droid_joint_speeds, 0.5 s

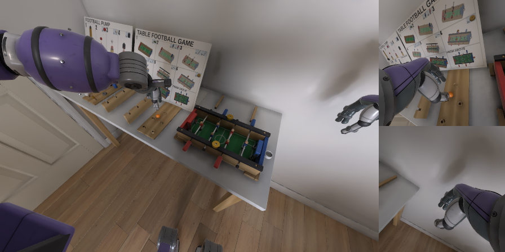R joints 135 78 -107 107 64 -61 53, 541 -393 930, 0 0 -100, 96 -27 0, 34, tips 15 22 124, 23 72 126, 6 72 126, -10 40 66. L joints 138 58 -120 118 51 -68 91, 536 247 882, 0 1 -100, -94 -33 0, 30, tips 15 -24 124, 24 -69 125, 6 -69 125, -10 -40 66. Torso joints 365. Base. Head 14 52. Camera 178 19 1238, 60 15 -78, 25 -97 0

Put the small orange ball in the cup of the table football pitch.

[0.00, 0.00, 0.00, 0.00, 0.00, 0.00, 0.00, 0.64, 0.000, 0.000, 0.000, 0.000, 0.000, 0.000, 0.000, 0.000, 0.000, 0.000, 0.000, 0.000, -0.23, 0.01, -0.03, -0.13, -0.21, 0.17, 0.04, 0.69, 0.000, 0.000, 0.000, 0.000, 0.000, 0.000, 0.000, 0.000, 0.000, 0.000, 0.000, 0.000, 0.001, 0.000, 0.000, 0.000, 0.00, 0.00]
